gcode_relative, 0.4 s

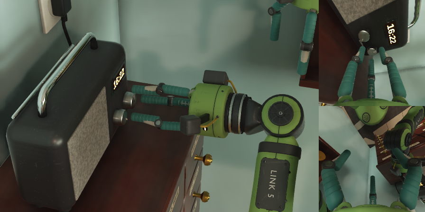R 245 -147 1265, 0 0 -100, 0 100 0, 102. L 488 -76 1172, 99 -5 -10, 10 10 99, 39. Camera 259 592 1696, 23 -76 -60, -96 -28 0

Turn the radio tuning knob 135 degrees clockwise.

T2 G91 G1 X8.2 Y-1.1 Z-0.9
